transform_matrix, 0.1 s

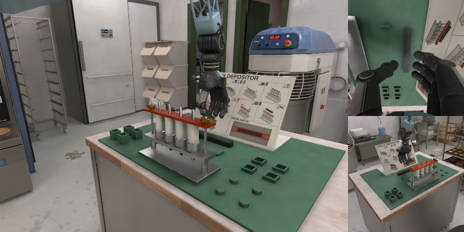R 771 116 1032, 4 -1 -100, 98 -19 4, 37, tips 0 -32 175, 30 28 178, 0 28 177, -30 28 178. Camera -15 -260 1277, 78 56 -28, 58 -82 -2
matrix: 0.194 0.980 0.043 0.771 0.981 -0.193 -0.009 0.116 0.000 0.044 -0.999 1.032; gripper: 0.037; thumb: 0.000 -0.032 0.175; index: 0.030 0.028 0.178; middle: 0.000 0.028 0.177; ring: -0.030 0.028 0.178

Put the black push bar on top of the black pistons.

matrix: 0.194 0.980 0.050 0.777 0.981 -0.193 -0.008 0.113 0.002 0.051 -0.999 0.999; gripper: 0.039; thumb: 0.000 -0.032 0.176; index: 0.030 0.030 0.178; middle: 0.000 0.030 0.178; ring: -0.030 0.030 0.178
